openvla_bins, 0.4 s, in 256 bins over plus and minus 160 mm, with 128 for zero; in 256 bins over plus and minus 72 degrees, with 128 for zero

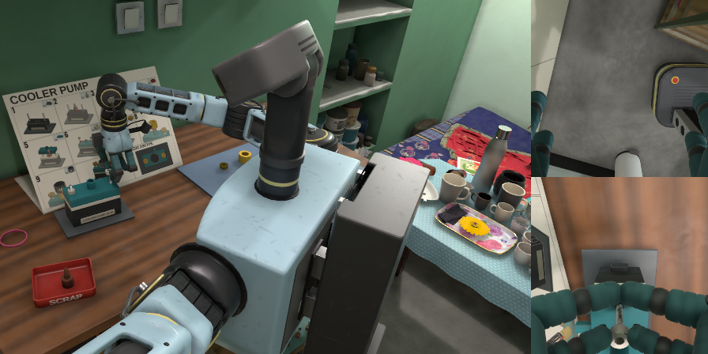R -367 -8 1221, -11 83 55, 60 50 -63, 0, tips 19 -5 109, 19 7 108, -19 13 109, -19 -13 108. L -462 282 559, -11 83 55, 44 -45 78, 112, tips 19 66 131, 19 -66 131, -19 -66 131, -19 66 131. Base. Camera 811, 11 -83 -55

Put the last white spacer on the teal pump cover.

128 130 130 128 128 128 1 128 128 128 128 128 128 128 128 128 128 128 128 128 128 128 128 128 128 255 128 128 128 128 128 128 128 128 128 128 128 128 128 128 128
